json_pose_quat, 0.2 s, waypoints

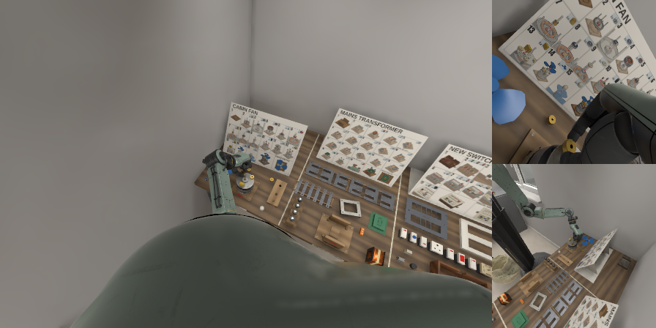R 603 -161 108, -21 -18 -96, 66 -75 0, 6, tips 19 38 148, 22 73 150, 8 53 78, -13 50 70. Base. Head -17 57. Camera 96 -21 1001, 52 -16 -84, -30 -95 0
{"arm": {"position": [0.603, -0.161, 0.108], "rotation": [0.048, 0.926, 0.352, -0.132], "gripper": 0.006, "thumb": [0.019, 0.038, 0.148], "index": [0.022, 0.073, 0.150], "middle": [0.008, 0.053, 0.078], "ring": [-0.013, 0.050, 0.070]}, "base": [0.000, 0.000, 0.000], "head": [-0.302, 1.000]}

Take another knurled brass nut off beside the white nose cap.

{"arm": {"position": [0.603, -0.162, 0.109], "rotation": [0.056, 0.908, 0.395, -0.127], "gripper": 0.000, "thumb": [0.021, 0.050, 0.145], "index": [0.023, 0.061, 0.146], "middle": [0.008, 0.053, 0.077], "ring": [-0.013, 0.050, 0.068]}}
